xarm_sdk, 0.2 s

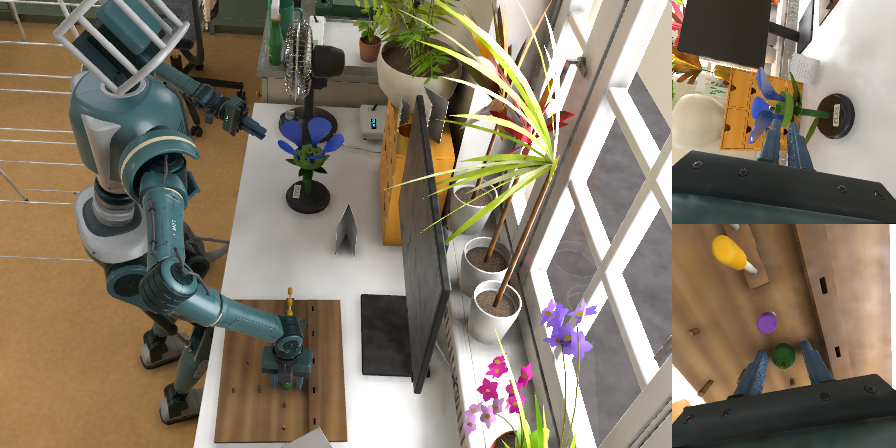R 186 -587 758, 0 0 -100, 86 -51 0, 46. L 401 109 946, 54 -80 -24, -14 20 -97, 11. Base. Camera -127 -1315 2111, 35 61 -71, 89 -44 6
right.set_servo_cartesian([185.7, -586.9, 757.9, -179.8, -0.2, 59.0])
right.set_gripper_position(355)
left.set_servo_cartesian([401.4, 109.4, 945.5, -104.0, -0.1, -145.8])
left.set_gripper_position(86)
base.move(0.0, 0.0, 0.0)

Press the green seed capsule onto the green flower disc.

right.set_servo_cartesian([185.7, -586.8, 757.9, -180.2, 0.1, 59.0])
right.set_gripper_position(46)
base.move(0.1, 0.0, 0.0)
